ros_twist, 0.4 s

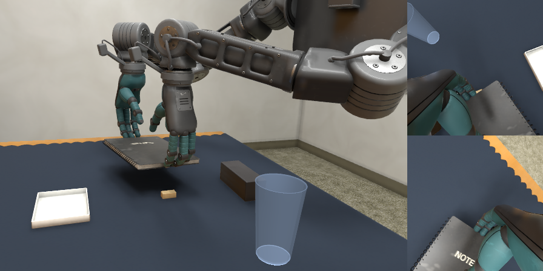R 470 -317 114, 7 61 -79, -10 -78 -62, 80, tips 15 -1 125, 21 94 125, 4 94 125, -13 95 122. L 489 -166 111, -7 -61 -79, -8 -79 61, 80, tips 15 1 124, 21 -94 125, 4 -95 125, -13 -95 122. Base. Camera 889 413 316, -65 -72 -25, -75 66 4

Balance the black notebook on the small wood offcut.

right_twist: {linear: {x: 0.001, y: 0.122, z: -0.035}, angular: {x: 0.01, y: 0.00, z: -0.27}}
right_gripper: {position: 0.065}
right_thumb: {thumb_x: 0.000, thumb_y: 0.000, thumb_z: 0.000}
right_index: {index_x: 0.000, index_y: 0.000, index_z: 0.000}
right_middle: {middle_x: 0.000, middle_y: 0.000, middle_z: 0.000}
right_ring: {ring_x: 0.000, ring_y: 0.000, ring_z: 0.000}
left_twist: {linear: {x: 0.034, y: 0.116, z: -0.032}, angular: {x: -0.01, y: 0.00, z: -0.28}}
left_gripper: {position: 0.065}
left_thumb: {thumb_x: 0.000, thumb_y: 0.000, thumb_z: 0.000}
left_index: {index_x: 0.001, index_y: -0.001, index_z: 0.002}
left_middle: {middle_x: 0.000, middle_y: 0.000, middle_z: 0.000}
left_ring: {ring_x: 0.000, ring_y: 0.000, ring_z: 0.000}
cmd_vel: {linear: {x: 0.000, y: 0.000}, angular: {z: 0.000}}
